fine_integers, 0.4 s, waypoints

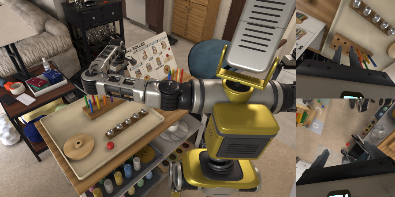R 298 -358 294, 0 0 -100, 0 100 0, 110. L 407 463 192, 0 -1 -100, -88 48 0, 24. Base. Camera -483 281 858, 74 2 -67, 3 -100 0
29761,-35840,29397,0,31414,8,11000,40731,46297,19194,15950,-27015,69,2373,0,0,0

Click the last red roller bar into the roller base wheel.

29770,-35835,29394,-1,31415,0,11000,36350,61549,16843,19894,-24305,-10,2373,-9,-2,1
